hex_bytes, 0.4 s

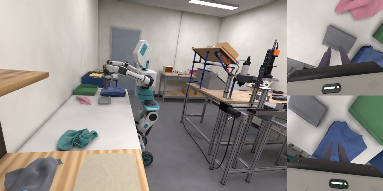R -437 434 1954, 0 100 0, -65 0 76, 24. L -403 453 1657, -2 100 9, -74 -8 67, 34. Base. Camera 1455, 3 29 96, 100 -9 0

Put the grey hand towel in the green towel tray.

800800800800800800CFB9B55486BC84A81A4EFBBC800800800
